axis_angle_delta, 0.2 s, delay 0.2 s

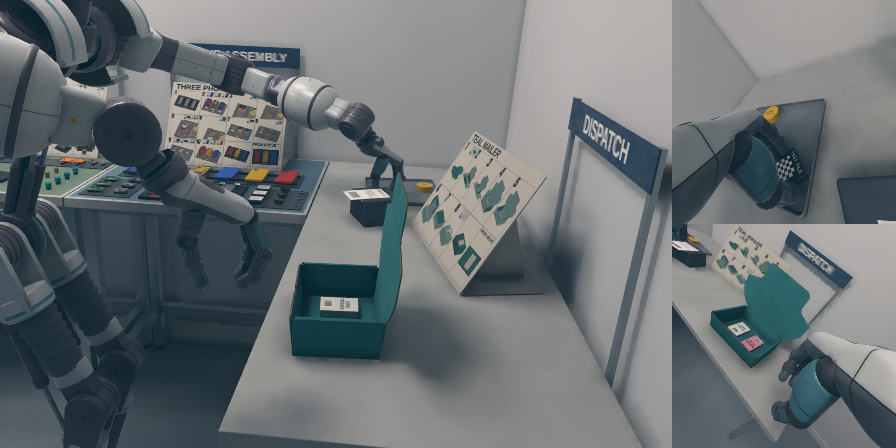R 483 -493 1050, 0 0 -100, 95 32 0, 36, tips 21 30 153, 30 86 154, 6 86 154. L 764 491 879, 0 0 -100, -74 -68 0, 49, tips 21 -22 153, 30 -91 154, 6 -91 154. Base. Camera 672 -1303 1447, -3 93 -36, 100 5 4

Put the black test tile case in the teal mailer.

right position: 0.0 0.0 0.0; gripper: 3.6; thumb: 0.0 0.0 0.0; middle: 0.0 0.0 0.0
left position: -0.1 -0.5 7.3; rotation: 0.01 -0.04 -1.00 3.7; gripper: 3.3; thumb: 0.2 -2.1 -0.4; index: 0.0 1.5 -0.3; middle: 0.0 0.9 -0.2
base: 0.0 0.0 0.0
